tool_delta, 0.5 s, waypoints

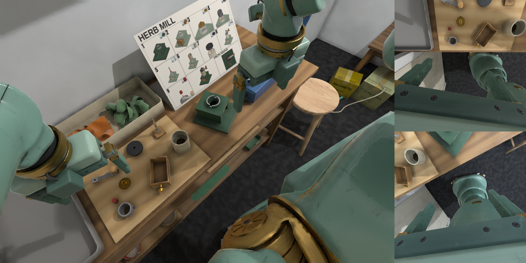R 116 338 286, 0 100 0, 88 0 48, 110. L -219 358 105, 0 100 0, 88 0 48, 110. Base. Camera 641, -6 86 50, 100 7 0

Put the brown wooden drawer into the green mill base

L504501535500500509450
